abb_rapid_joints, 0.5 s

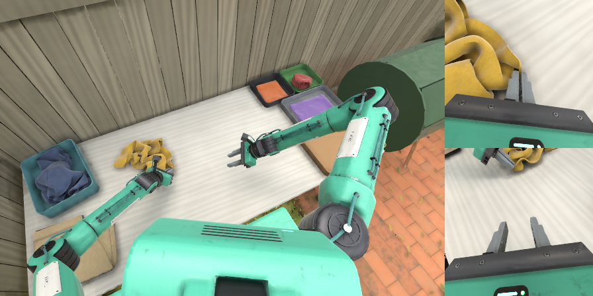R joints 94 59 -145 106 33 10 35, 521 -275 138, 35 66 -67, 88 -47 0, 41. L joints 49 22 -86 76 42 -27 17, 647 -16 30, 44 -53 -72, -77 -64 0, 3. Torso joints 804. Base. Camera 79 4 1067, 47 -25 -85, -44 -90 2
T_ROB_R: MoveAbsJ [94.5,59.0,-145.2,105.8,32.9,9.9,34.9], vmax, fine, tool0;
T_ROB_R: g_MoveTo 40.6;
T_ROB_L: MoveAbsJ [48.8,21.9,-85.5,75.5,41.8,-27.5,17.5], vmax, fine, tool0;
T_ROB_L: g_MoveTo 2.8;
Set_torso [804.1];
Set_base [0.0,0.0,0.0];

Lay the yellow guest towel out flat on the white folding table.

T_ROB_L: MoveAbsJ [51.3,23.0,-86.7,77.6,45.5,-29.2,15.5], vmax, fine, tool0;
T_ROB_L: g_MoveTo 0.0;
Set_base [0.0,0.1,0.0];
